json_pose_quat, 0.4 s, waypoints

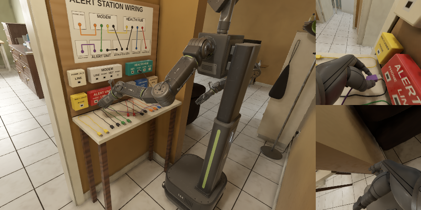R 209 -223 819, -3 94 -33, 70 -21 -68, 81, tips 13 -10 103, 18 89 104, 3 89 105, -11 90 102, -24 88 86. L 513 542 910, 78 -14 -61, 9 -94 33, 4, tips 12 -27 105, 14 -51 106, 6 -38 53, -8 -36 47, -18 -35 43. Base. Camera -367 1015 1386, 58 -68 -44, -74 -67 7
{"right": {"position": [0.209, -0.223, 0.819], "rotation": [0.541, -0.750, -0.318, -0.209], "gripper": 0.081, "thumb": [0.013, -0.010, 0.103], "index": [0.018, 0.089, 0.104], "middle": [0.003, 0.089, 0.105], "ring": [-0.011, 0.090, 0.102], "little": [-0.024, 0.088, 0.086]}, "left": {"position": [0.513, 0.542, 0.910], "rotation": [0.133, 0.889, 0.114, 0.423], "gripper": 0.004, "thumb": [0.012, -0.027, 0.105], "index": [0.014, -0.051, 0.106], "middle": [0.006, -0.038, 0.053], "ring": [-0.008, -0.036, 0.047], "little": [-0.018, -0.035, 0.043]}, "base": [0.000, 0.000, 0.000]}

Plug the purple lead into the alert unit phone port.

{"right": {"position": [0.208, -0.223, 0.819]}, "left": {"position": [0.520, 0.542, 0.911], "rotation": [0.063, 0.912, 0.076, 0.397], "gripper": 0.000, "thumb": [0.014, -0.042, 0.100], "index": [0.016, -0.035, 0.100], "ring": [-0.008, -0.035, 0.047], "little": [-0.018, -0.036, 0.043]}}
